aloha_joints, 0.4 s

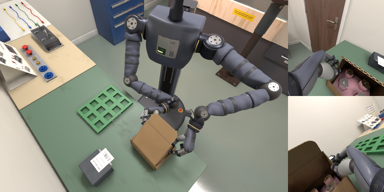R joints 37 -7 -83 82 -61 -114 155, 518 61 106, 99 7 -12, 10 -94 32, 0, tips 18 37 124, 26 54 127, 7 50 126, -10 43 56, -22 42 51. L joints 79 67 -98 118 20 -44 135, 581 225 113, 42 -60 -68, -83 -56 -1, 1, tips 19 -39 124, 25 -59 126, 5 -51 124, -10 -43 56, -22 -42 51. Torso joints 699. Base. Camera 849 200 896, -51 -24 -82, -43 90 1
[1.380, 1.171, -1.707, 2.068, 0.358, -0.763, 2.356, 0.01, 0.019, -0.039, 0.124, 0.025, -0.059, 0.126, 0.005, -0.051, 0.124, -0.010, -0.043, 0.056, -0.022, -0.042, 0.051, 0.651, -0.119, -1.453, 1.428, -1.062, -1.995, 2.711, 0.00, 0.018, 0.037, 0.124, 0.026, 0.054, 0.127, 0.007, 0.050, 0.126, -0.010, 0.043, 0.056, -0.022, 0.042, 0.051, 0.699, 0.000, 0.000, 0.000]

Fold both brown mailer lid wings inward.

[1.384, 1.161, -1.719, 2.052, 0.391, -0.732, 2.324, 0.00, 0.019, -0.038, 0.124, 0.025, -0.060, 0.126, 0.005, -0.052, 0.124, -0.010, -0.043, 0.056, -0.021, -0.041, 0.052, 0.651, -0.110, -1.454, 1.443, -1.045, -1.970, 2.703, 0.01, 0.015, 0.061, 0.114, 0.019, 0.035, 0.119, 0.005, 0.039, 0.120, -0.010, 0.043, 0.056, -0.022, 0.042, 0.051, 0.699, 0.000, 0.000, 0.000]
